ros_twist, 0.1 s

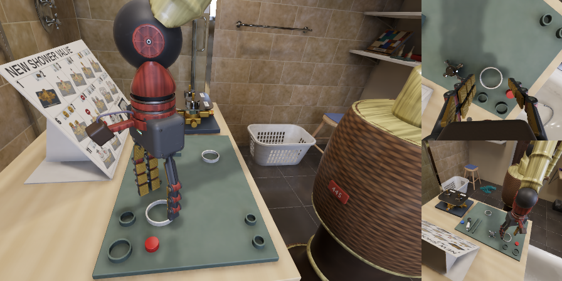R 638 4 63, -1 0 -100, -50 87 0, 75. Camera 631 310 372, -23 -83 -51, -97 22 8

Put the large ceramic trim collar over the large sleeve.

twist: {linear: {x: 0.001, y: -0.006, z: 0.000}, angular: {x: 0.00, y: 0.00, z: 0.00}}
gripper: {position: 0.075}
